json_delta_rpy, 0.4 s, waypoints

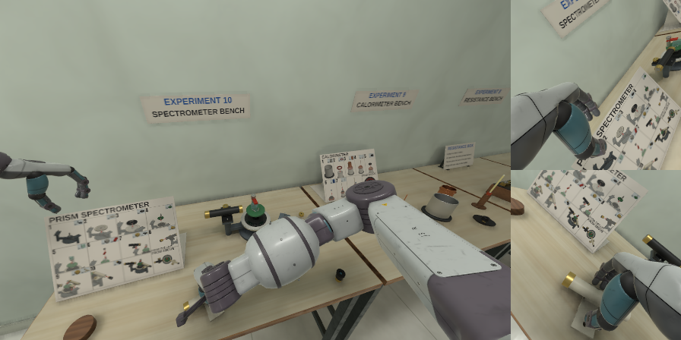R 471 98 898, -1 0 -100, 91 40 -1, 60, tips 21 18 153, 33 98 155, 9 98 154. L 663 517 1207, 0 0 -100, -94 34 0, 52, tips 21 -22 153, 33 -94 154, 9 -95 154. Base. Head -9 29. Camera 143 -14 1556, 87 -13 -48, -15 -99 0

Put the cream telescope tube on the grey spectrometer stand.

{"right": {"position": {"x": 0.0, "y": 0.0, "z": 0.2}, "grip": 0.39, "thumb": {"thumb_x": 0.1, "thumb_y": 7.1, "thumb_z": 0.0}, "index": {"index_x": 0.0, "index_y": -8.9, "index_z": -0.5}, "middle": {"middle_x": 0.0, "middle_y": -6.2, "middle_z": 0.5}}, "left": {"position": {"x": 0.0, "y": -0.1, "z": 0.0}, "thumb": {"thumb_x": -0.2, "thumb_y": 0.6, "thumb_z": -0.2}, "middle": {"middle_x": 0.3, "middle_y": -0.6, "middle_z": 0.2}}, "base": {"forward": 0.1, "left": 0.1, "turn_left": 0.0}, "head": {"pan": -0.1, "tilt": 0.0}}
